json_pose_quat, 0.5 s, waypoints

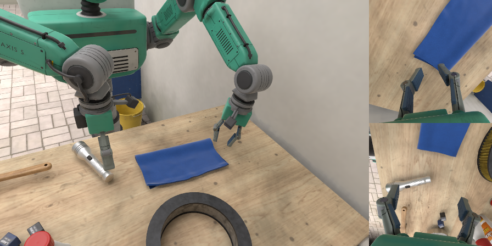R 541 -119 1031, 0 1 -100, 99 -12 0, 113. L 609 224 983, -7 -14 -99, -71 -69 15, 35. Base. Camera 965 -190 1450, -64 46 -62, 52 85 10
{"right": {"position": [0.541, -0.119, 1.031], "rotation": [0.002, -0.750, -0.662, -0.003], "gripper": 0.113}, "left": {"position": [0.609, 0.224, 0.983], "rotation": [0.079, 0.919, -0.386, -0.006], "gripper": 0.035}, "base": [0.000, 0.000, 0.000]}

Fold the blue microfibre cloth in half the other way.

{"right": {"position": [0.513, -0.166, 1.051], "rotation": [0.002, -0.750, -0.661, -0.001], "gripper": 0.116}, "left": {"position": [0.597, 0.231, 0.971], "rotation": [0.107, 0.973, -0.204, -0.007]}}
